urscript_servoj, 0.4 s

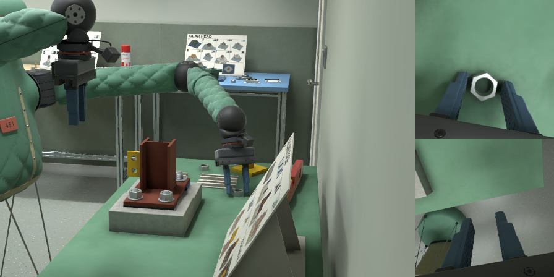R joints 125 71 -99 103 -73 111 25, 658 -520 335, 0 0 -100, 14 -99 0, 28. L joints 95 36 -99 96 -88 61 3, 861 49 19, 20 -31 -93, -85 -53 0, 42. Torso joints 550. Camera 1267 -1611 602, -28 93 -24, 96 29 2
servoj([2.1881, 1.2431, -1.7209, 1.7898, -1.2787, 1.9431, 0.4436]) # right
rq_move(190) # right
servoj([1.6592, 0.6220, -1.7314, 1.6784, -1.5352, 1.0669, 0.0449]) # left
rq_move(157) # left
set_torso([0.550])

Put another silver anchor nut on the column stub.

servoj([1.6587, 0.6222, -1.7316, 1.6779, -1.5350, 1.0677, 0.0440]) # left
rq_move(169) # left
